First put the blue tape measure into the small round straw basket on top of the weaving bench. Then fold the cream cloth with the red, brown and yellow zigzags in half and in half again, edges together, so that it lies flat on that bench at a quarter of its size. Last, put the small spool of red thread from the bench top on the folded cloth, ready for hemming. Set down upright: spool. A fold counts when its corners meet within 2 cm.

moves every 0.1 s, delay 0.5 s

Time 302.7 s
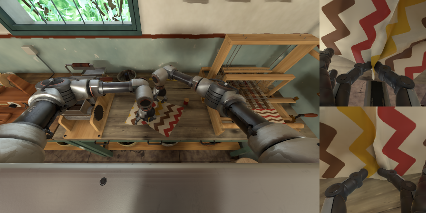C556 R502663373501600500406501535017t500482645i523598633m500516646r477601631e565588323 L484653327499600500600501500000t500510645i523422645m500493647r477422645e403580320 E500556

R500504500
R500503500
R500503500i500506494
hold
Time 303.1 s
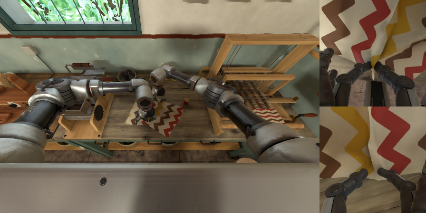C556 R501664373502600500406502535017t500482645i523598633m500516646r477601631e563588323 L484653327499600500600501500000t500510645i523422645m500493647r477422645e403580320 E500556

hold
R500502500500500499500t500504500i500504496m500496500
R499503500499500497500t500505500
R498504500499500497500
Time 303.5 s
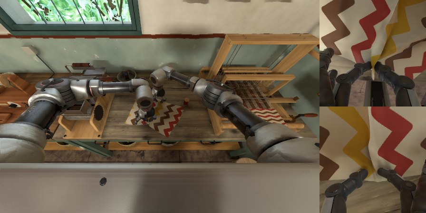C556 R500666374501600500406501535017t500482645i523598633m500516646r477601631e562589322 L484653327499600500600501500000t500510645i523422645m500493647r477422645e403580320 E500556

R498503501499500498500t500505500m500497501
Rt500505500m500497501
Rm500497501
R501504500t500505500m500497501
